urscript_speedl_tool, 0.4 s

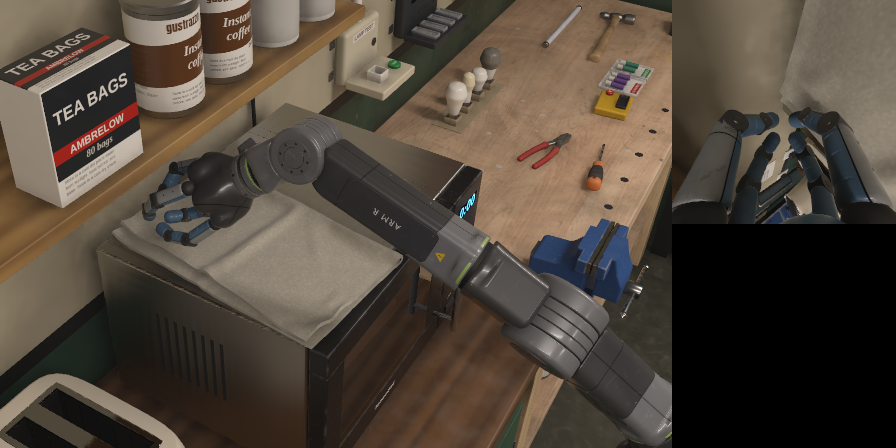R -214 740 950, -79 58 21, 22 58 -79, 21, tips 0 -19 146, 19 0 147, 1 18 146, -18 1 147. Camera 1093, 2 62 78, 100 -3 0

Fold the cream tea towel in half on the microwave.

speedl(in_tool([0.000, 0.004, -0.003, -0.02, 0.04, 0.01]), a=5)
rq_move(195)
set_thumb([0.000, -0.014, 0.000])
set_index([0.012, 0.000, 0.000])
set_middle([-0.002, 0.015, 0.000])
set_ring([-0.013, 0.000, -0.001])
